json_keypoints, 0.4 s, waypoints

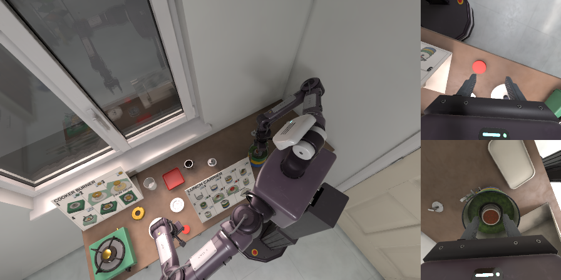R 287 -268 932, 0 0 -100, -64 77 0, 54. L 347 451 904, 0 0 -100, 9 100 0, 66. Base. Camera 52 351 2118, 39 -34 -85, -75 -65 -8
{"right": {"points": [286.6, -268.0, 1052.3, 310.2, -296.2, 932.3, 262.9, -239.8, 932.3]}, "left": {"points": [347.1, 450.8, 1024.4, 350.5, 493.1, 904.3, 342.7, 407.9, 904.5]}, "base": [0.0, 0.0, 0.000]}

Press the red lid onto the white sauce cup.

{"right": {"points": [305.4, -280.4, 1089.7, 326.8, -307.9, 969.7, 284.1, -252.9, 969.7]}, "left": {"points": [352.4, 413.3, 969.5, 355.9, 455.5, 849.3, 348.0, 370.3, 849.6]}, "base": [0.1, -0.1, 0.000]}
